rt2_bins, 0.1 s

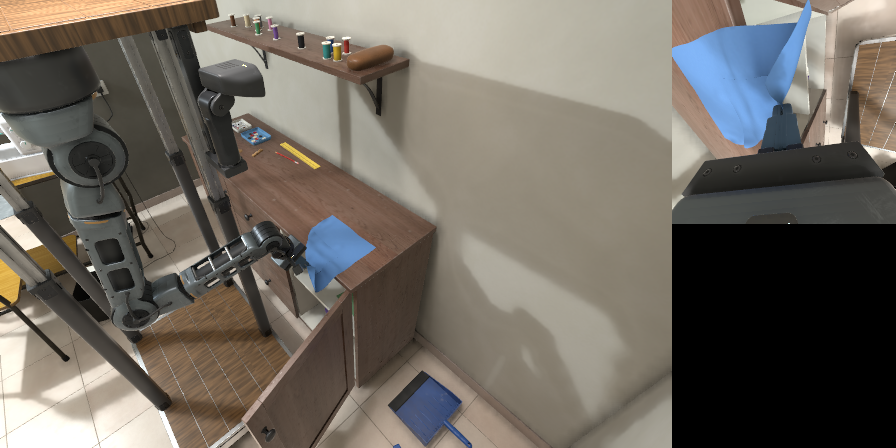R 373 367 818, -6 46 -88, 2 -89 -46, 2. Camera 1036 9 1650, -59 45 -67, 64 76 -5

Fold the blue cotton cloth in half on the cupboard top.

0 128 128 128 128 128 128 142
